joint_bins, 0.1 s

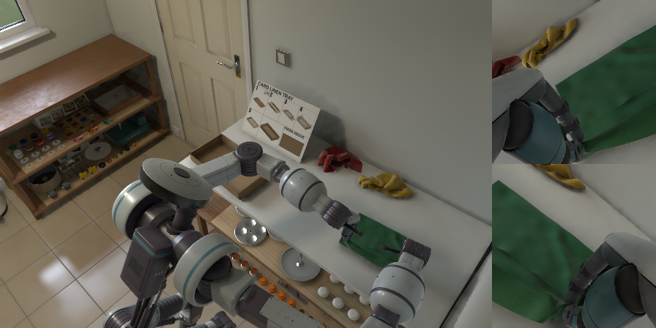R joints 119 85 -85 96 90 -57 -1, 702 -598 868, -9 -1 -100, 98 20 -9, 0, tips 23 50 151, 30 71 153, 6 70 153. L joints 125 -11 -89 83 58 -98 101, 656 -365 886, -8 -2 -100, -98 -16 9, 0, tips 22 -52 151, 30 -69 154, 6 -66 153. Torso joints 306. Base. Camera -259 -816 2293, 47 53 -71, 71 -70 -6

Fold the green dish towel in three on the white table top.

131 125 127 125 129 124 128 0 128 128 128 128 128 128 128 128 128 129 128 130 124 130 129 124 0 128 128 128 128 128 128 128 128 128 128 128 128 128
